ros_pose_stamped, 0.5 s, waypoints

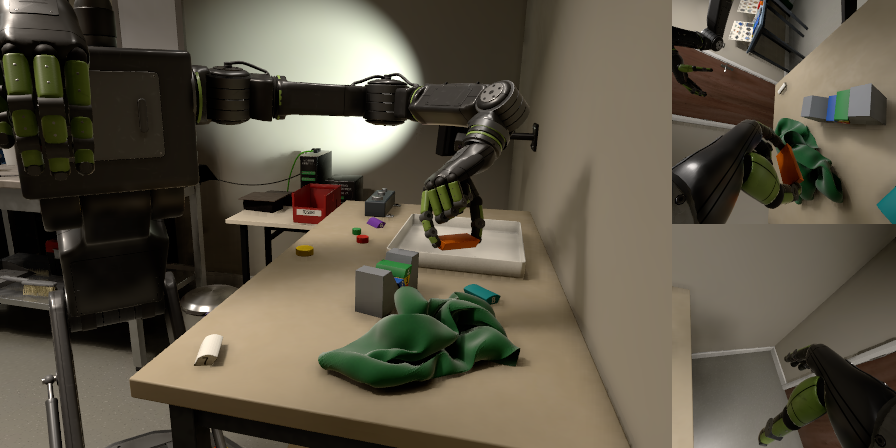R 521 -70 295, 0 0 -100, 100 0 0, 96, tips 15 -12 123, 21 106 124, 4 106 125, -13 107 122, -28 104 102. L 475 425 136, 37 -8 -93, 22 98 1, 33, tips 15 -13 124, 16 -79 125, 6 -44 63, -10 -42 56, -22 -42 51. Base. Camera 1008 -81 346, -84 47 -26, 49 87 0
right_pose: {position: {x: 0.5209, y: -0.0701, z: 0.2948}, orientation: {x: -0.707, y: -0.707, z: 0.002, w: 0.001}}
right_gripper: {position: 0.0960}
right_thumb: {thumb_x: 0.0149, thumb_y: -0.0119, thumb_z: 0.1231}
right_index: {index_x: 0.0211, index_y: 0.1056, index_z: 0.1242}
right_middle: {middle_x: 0.0039, middle_y: 0.1062, middle_z: 0.1253}
right_ring: {ring_x: -0.0125, ring_y: 0.1067, ring_z: 0.1216}
right_little: {little_x: -0.0282, little_y: 0.1043, little_z: 0.1022}
left_pose: {position: {x: 0.4751, y: 0.4250, z: 0.1356}, orientation: {x: 0.110, y: 0.975, z: -0.018, w: 0.192}}
left_gripper: {position: 0.0333}
left_thumb: {thumb_x: 0.0153, thumb_y: -0.0134, thumb_z: 0.1243}
left_index: {index_x: 0.0158, index_y: -0.0791, index_z: 0.1255}
left_middle: {middle_x: 0.0062, middle_y: -0.0443, middle_z: 0.0631}
left_ring: {ring_x: -0.0104, ring_y: -0.0421, ring_z: 0.0562}
left_little: {little_x: -0.0218, little_y: -0.0417, little_z: 0.0509}
base: {forward: 0.0000, left: 0.0000, turn_left: 0.000}

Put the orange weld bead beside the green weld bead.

right_pose: {position: {x: 0.5209, y: -0.0702, z: 0.2949}, orientation: {x: -0.707, y: -0.707, z: 0.002, w: 0.001}}
left_pose: {position: {x: 0.3950, y: 0.3876, z: 0.1294}, orientation: {x: 0.402, y: 0.895, z: -0.078, w: 0.175}}
left_gripper: {position: 0.0178}
left_thumb: {thumb_x: 0.0162, thumb_y: -0.0290, thumb_z: 0.1225}
left_index: {index_x: 0.0169, index_y: -0.0642, index_z: 0.1236}
left_middle: {middle_x: 0.0062, middle_y: -0.0443, middle_z: 0.0630}
left_ring: {ring_x: -0.0106, ring_y: -0.0424, ring_z: 0.0560}
left_little: {little_x: -0.0212, little_y: -0.0412, little_z: 0.0510}
